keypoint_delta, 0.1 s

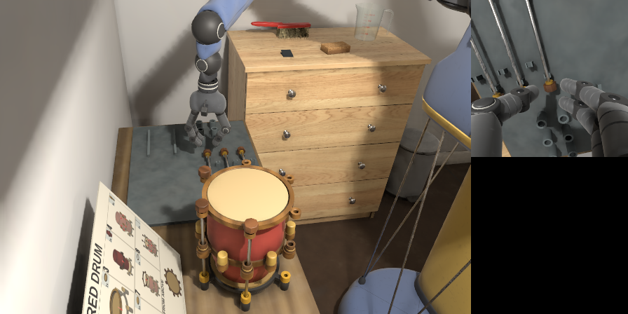R -72 690 1061, -2 100 -1, -99 -2 15, 31, tips 0 -27 176, 15 26 178, -15 26 178. Base. Camera 782, 2 58 81, 100 -3 0

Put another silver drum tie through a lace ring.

R498525513499500497499499500t500500500i500500500m500500500 B500500500
